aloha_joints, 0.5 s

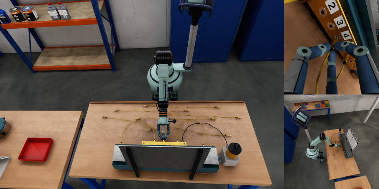R joints 3 34 123 -3 -47 61, 603 -21 60, 89 -1 -46, 22 -87 44, 9, tips 0 -11 147, 13 8 146, -10 6 146. Torso joints 280. Base. Camera 1204 -18 1310, -62 -11 -78, -6 99 -10
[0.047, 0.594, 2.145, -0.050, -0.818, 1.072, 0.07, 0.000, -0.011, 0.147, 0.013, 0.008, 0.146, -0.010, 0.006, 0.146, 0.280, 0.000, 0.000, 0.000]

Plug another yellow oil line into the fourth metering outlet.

[0.041, 0.588, 2.138, -0.043, -0.805, 1.069, 0.00, 0.000, -0.005, 0.144, 0.005, 0.003, 0.143, -0.003, 0.002, 0.142, 0.280, 0.000, 0.000, 0.000]
